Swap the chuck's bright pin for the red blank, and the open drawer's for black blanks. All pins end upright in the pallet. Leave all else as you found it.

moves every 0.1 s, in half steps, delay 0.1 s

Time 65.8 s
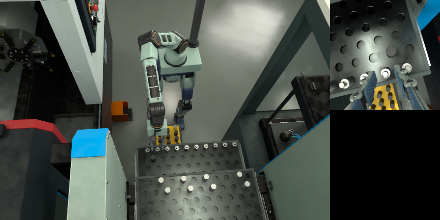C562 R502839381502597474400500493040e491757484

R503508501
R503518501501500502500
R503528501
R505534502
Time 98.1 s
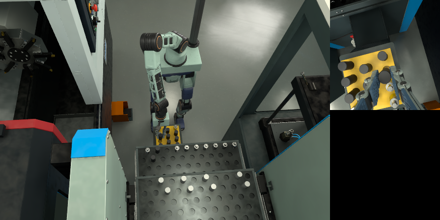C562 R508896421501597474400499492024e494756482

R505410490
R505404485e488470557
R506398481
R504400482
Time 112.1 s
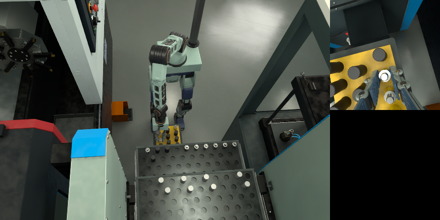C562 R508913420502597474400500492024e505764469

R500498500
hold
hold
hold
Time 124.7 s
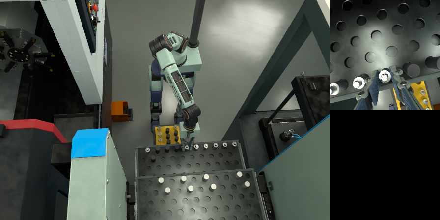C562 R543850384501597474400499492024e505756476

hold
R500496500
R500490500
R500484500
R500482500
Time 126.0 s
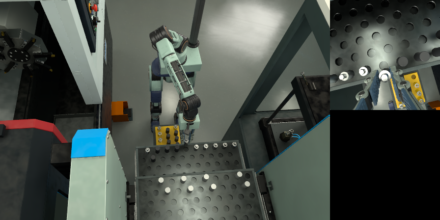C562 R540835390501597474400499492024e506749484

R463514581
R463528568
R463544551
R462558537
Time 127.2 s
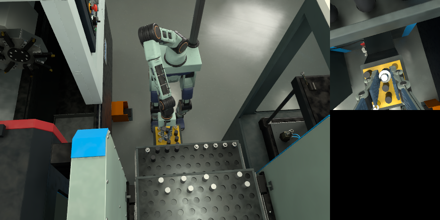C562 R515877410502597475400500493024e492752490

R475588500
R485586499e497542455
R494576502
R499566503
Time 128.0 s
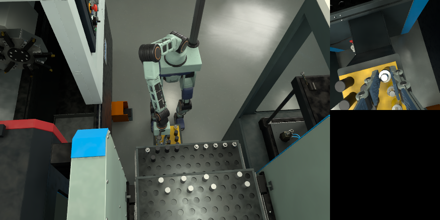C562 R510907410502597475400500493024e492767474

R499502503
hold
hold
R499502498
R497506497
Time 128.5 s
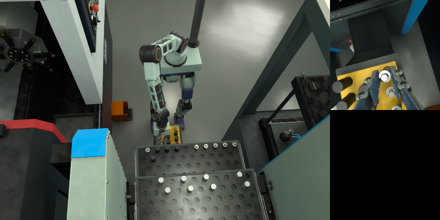C562 R510908410501597475400500493024e493767473

R497508497
R497504497
R497502499
R496504499
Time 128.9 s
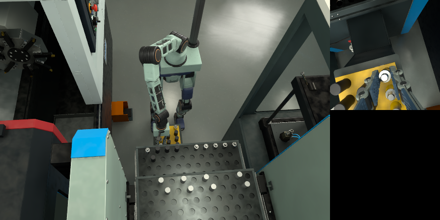C562 R509909409501597475400500493024e493769472

R497506499
R500506500
R500508500
R500508500
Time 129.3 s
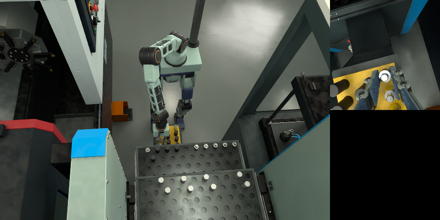C562 R509911409501597475400500493024e493770471

R500508500
R501508502
R501506502e499506496
R500504500
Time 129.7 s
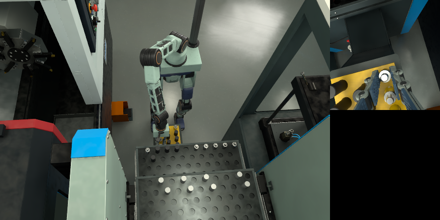C562 R509913409501597475400500493024e494771470

R497502499
R500504500
R500504500
R500498500
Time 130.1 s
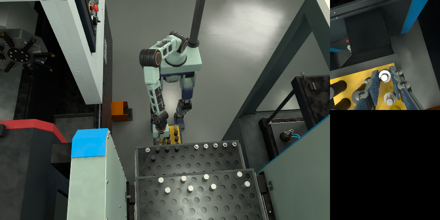C562 R509913409501597475400500493024e493772470

hold
hold
R500500500
hold
hold
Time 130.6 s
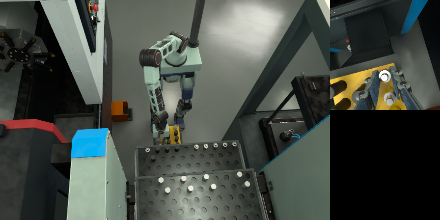C562 R509913409501597475400500493024e493772470

R500500500500500500514
R500500500500500500510
hold
hold
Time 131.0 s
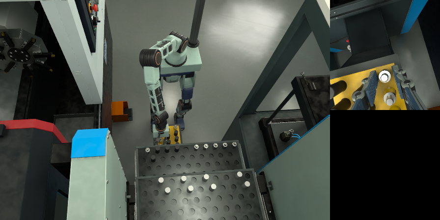C562 R509913409501597475400500493034e493772470

hold
R501490502
R501480502500500500504
R500466500
R502456499
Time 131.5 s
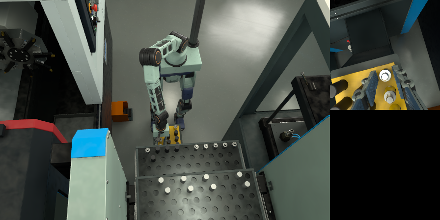C562 R509911410501597475400500493037e493770471

R513458508
R531468517
R551484524
R561500529500498500500
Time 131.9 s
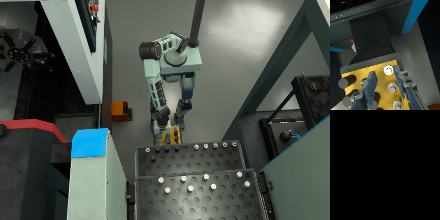C562 R512903411501597475400500493038e494764475

R547522524e562492476
R525538512
R510542503500500500500e542518468
R502536499
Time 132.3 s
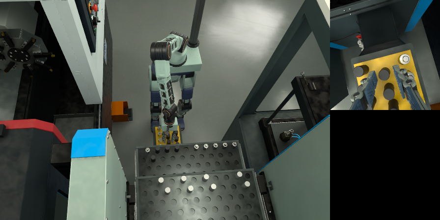C562 R521907416502597475400500492038e507761471

R500524500
R500514500
hold
hold
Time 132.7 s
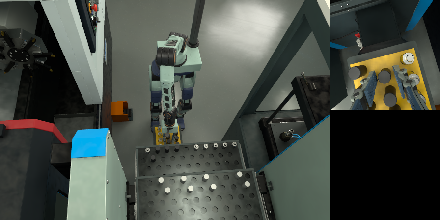C562 R522912416502597474400500493038e513764467

hold
R500500500500500500476
hold
hold
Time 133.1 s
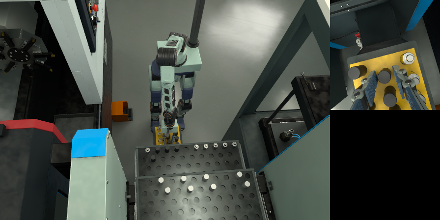C562 R522912416501597474400500492032e513764466

hold
hold
hold
hold
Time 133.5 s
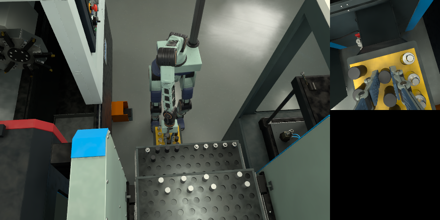C562 R522912416501597474400500492024e514764466

hold
R500496500
R500492500
R500486500
R498484501
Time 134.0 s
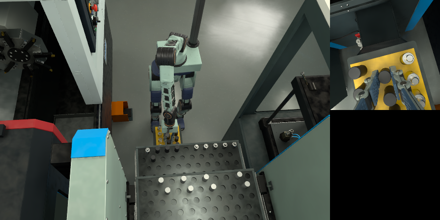C562 R522912416501597474400499492024e512764467

R498484501
R500482500
R500476500
R502470499
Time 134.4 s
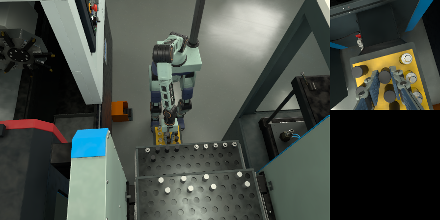C562 R522908416501597474400499493024e509762470

R502458499
R502446499
R502432499
R505420496e467468552
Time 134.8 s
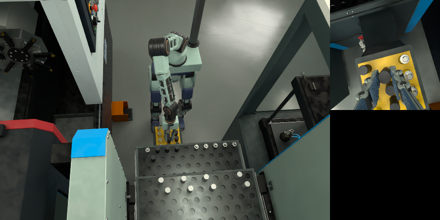C562 R522898416501597474400499493024e503758476

R511410494
R517406494
R523400492
R525402491e502468548
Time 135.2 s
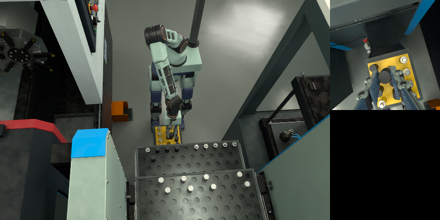C562 R525878415501597474400499493024e499750487

R526402491
R525404493
R525402493e511474538
R523404492
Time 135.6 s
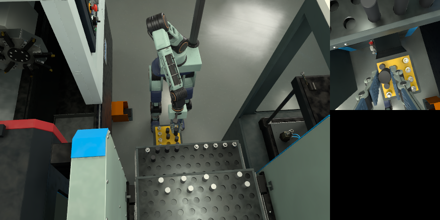C562 R530857414501597474400499492024e501742498

R522410484
R522416473
R523428458
R523446445
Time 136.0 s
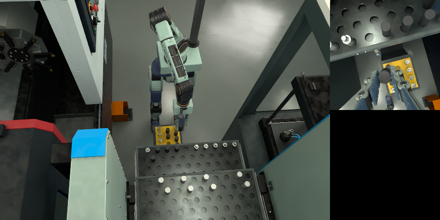C562 R535837409501597475400499492024e504738503

R522466424e498532439
R522482412
R521500414
R517514428
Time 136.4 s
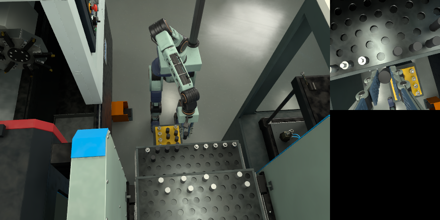C562 R540831393502597476400500492024e505745490

R511532454
R505548477
R499548492e491516486
R499538498
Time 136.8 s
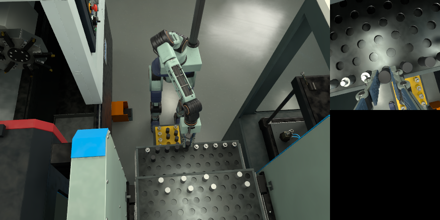C562 R542839384501597475400499492024e507752480

R498524501
R501514502
hold
hold
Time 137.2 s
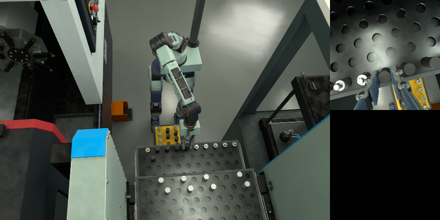C562 R542845384501597474400500493024e506754478

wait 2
R500502500
R500504500
R501506502
R501504502
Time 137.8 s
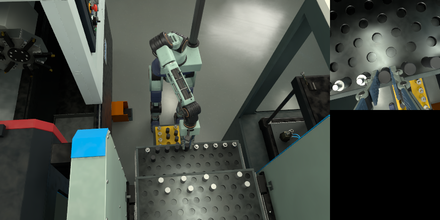C562 R542845384501597474400500493024e506754478

R500502500
R500502500
R500506500
R500508500
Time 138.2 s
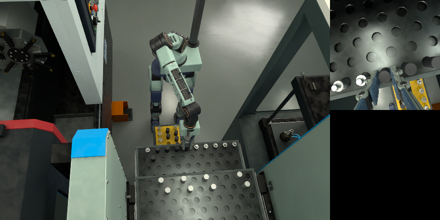C562 R543846384501597474400500493024e506755478

R500510500
R500508500
R500506500
R500504500
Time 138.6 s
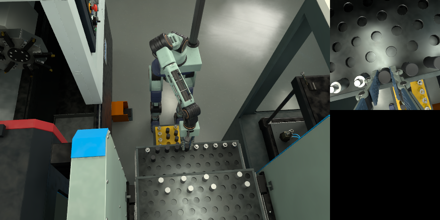C562 R543849384502597474400500492024e506755477

hold
R501502502
hold
R501504502
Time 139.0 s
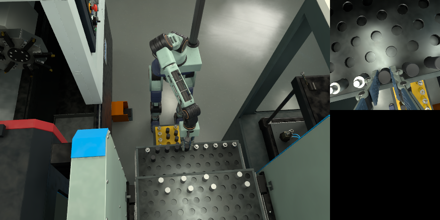C562 R543849384501597474400499492024e506755477

hold
R500498500
hold
hold
hold
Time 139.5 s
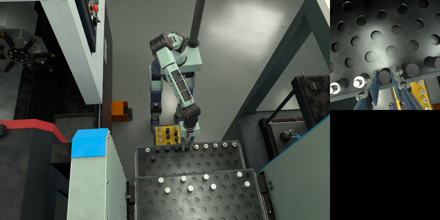C562 R543849384501597474400500492024e506755477

hold
hold
R500500500500500500514
R500500500500500500510
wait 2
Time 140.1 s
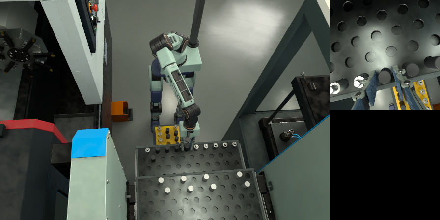C562 R543849384501597474400500492034e506755477

R500498500
R500488500
R501474502500500500504
R501462502
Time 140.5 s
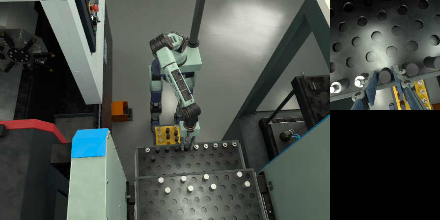C562 R543847384502597474400500492034e506755477

R506458500
R523464500
R543476502
R560492502
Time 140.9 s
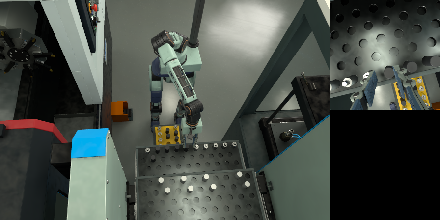C562 R546839384502597474400500492038e508753479

R560512502
R536534500
R513546500e499514485
R501542502
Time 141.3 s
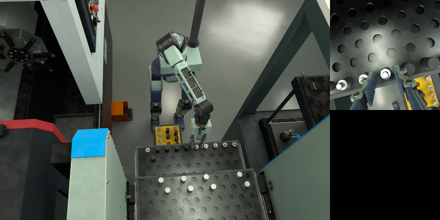C562 R556843385501597475400499493038e514753476

R501532502
R502520499
R500512500
R498504501
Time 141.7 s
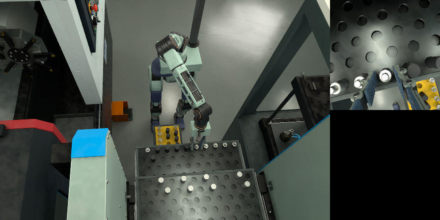C562 R556850385501597475400499492038e513756474

hold
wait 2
R500500500500500500476
hold
hold
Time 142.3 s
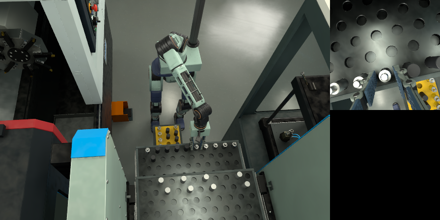C562 R556850385501597474400500492036e513756474

hold
hold
hold
hold
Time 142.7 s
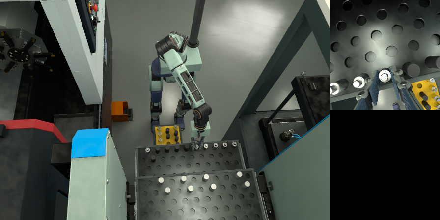C562 R556850385501597474400499492024e513756474

hold
R500494500
R498490501
R500486500
R500488500
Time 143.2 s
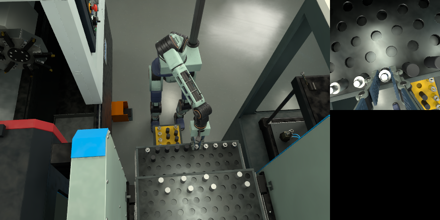C562 R556849385501597475400500492024e513755474

R502486499
R500484500
R501478502
R501472502
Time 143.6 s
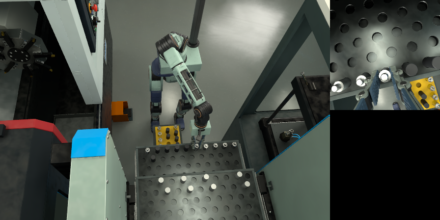C562 R556846385501597475400499492024e513754475

R501460502
R499454504
R493458522e492480526
R484470544
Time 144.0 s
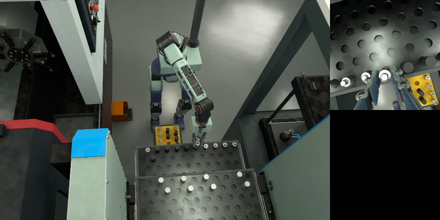C562 R556837386502597474400500492024e514752478

R475486568
R470502583
R465518582e484460569
R464530572
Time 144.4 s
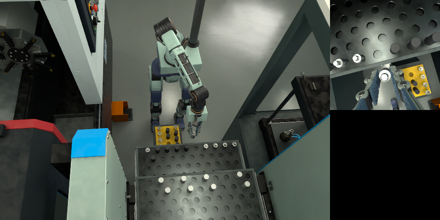C562 R550836401501596473400499492024e510743490

R460546554
R460560537
R459574523
R460582514e476518481
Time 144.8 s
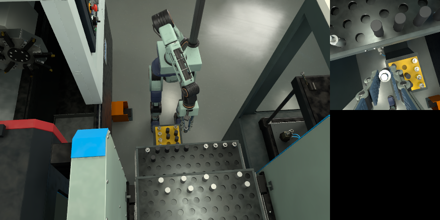C562 R541847412501597474400500493024e508739499

R461586509
R458588508
R459586510
R458586513e482528468
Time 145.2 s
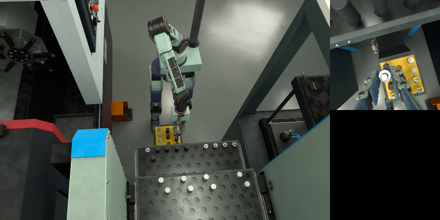C562 R533866413502597475400500492024e503744494

R462586511
R463588511
R471588508e501536453
R480586503
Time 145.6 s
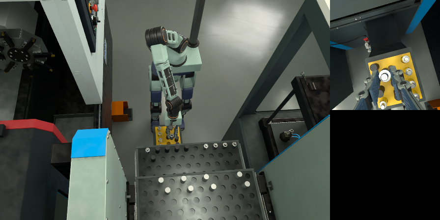C562 R524886416502597475400500492024e500751485

R489580500
R496570499e531534451
R498554501
R500538500e530520470
